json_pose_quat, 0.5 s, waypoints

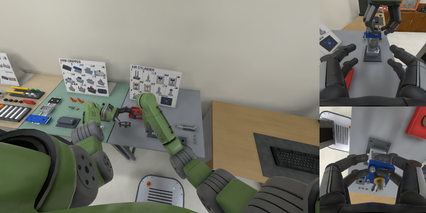R 431 122 152, 0 0 -100, 96 27 0, 15, tips 18 -15 131, 18 16 130, -18 16 131, -18 -16 130. L 461 259 160, 0 -97 -26, -100 0 0, 72, tips 18 44 147, 18 -44 147, -18 -43 147, -18 44 146. Base. Camera 106 13 829, 58 8 -81, 14 -99 0
{"right": {"position": [0.431, 0.122, 0.152], "rotation": [0.002, 0.605, 0.797, 0.001], "gripper": 0.015, "thumb": [0.018, -0.015, 0.131], "index": [0.018, 0.016, 0.130], "middle": [-0.018, 0.016, 0.131], "ring": [-0.018, -0.016, 0.130]}, "left": {"position": [0.461, 0.259, 0.160], "rotation": [0.431, 0.560, -0.560, 0.431], "gripper": 0.072, "thumb": [0.018, 0.044, 0.147], "index": [0.018, -0.044, 0.147], "middle": [-0.018, -0.043, 0.147], "ring": [-0.018, 0.044, 0.146]}, "base": [0.000, 0.000, 0.000]}

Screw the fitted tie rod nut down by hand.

{"right": {"position": [0.421, 0.113, 0.152], "rotation": [0.001, 0.221, 0.975, 0.001], "index": [0.018, 0.016, 0.131], "ring": [-0.018, -0.016, 0.131]}, "left": {"middle": [-0.018, -0.044, 0.147], "ring": [-0.018, 0.044, 0.147]}}
